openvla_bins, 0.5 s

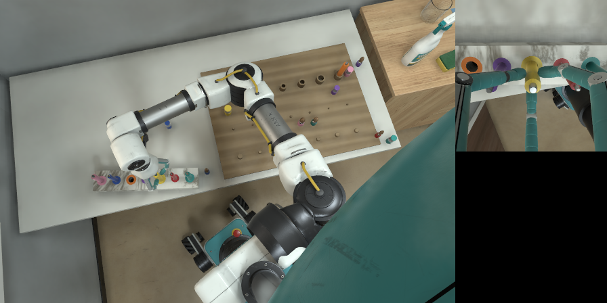R -241 82 1138, 2 27 96, 88 45 -15, 19, tips 0 -14 199, 15 8 199, -13 8 199. Base. Camera 1212, 0 -26 -97

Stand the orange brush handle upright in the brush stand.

128 128 128 128 128 128 58 128 120 128 135 132 128 120 133 128 128 128 128
